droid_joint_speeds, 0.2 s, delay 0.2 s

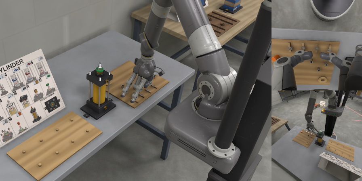R joints 14 41 -10 117 10 28 -135, 488 -183 51, -1 1 -100, 0 100 1, 21, tips 0 -25 157, 30 122 159, 0 20 159, -30 122 159. Torso joints 830. Base. Camera -253 967 1101, 44 -65 -62, -78 -62 10

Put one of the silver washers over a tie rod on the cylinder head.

[0.01, 0.01, 0.01, 0.00, 0.01, -0.03, 0.00, 0.86, 0.000, 0.000, 0.000, 0.000, 0.000, 0.000, 0.000, 0.000, 0.000, 0.000, 0.000, 0.000, -0.001, 0.000, 0.000, 0.00]
